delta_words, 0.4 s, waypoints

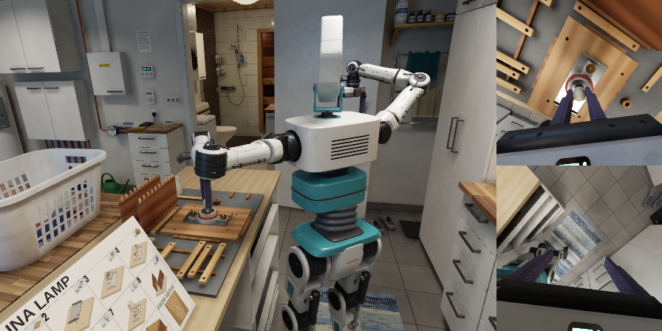R 511 327 1601, 0 100 0, 91 0 42, 128. L -181 544 1130, 0 100 0, -42 0 91, 30. Base. Camera 647, -1 33 94, 100 3 0

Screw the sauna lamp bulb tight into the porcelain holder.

R right 0 L left 1 down 1 away 1 cw 53 close 2 B499500500
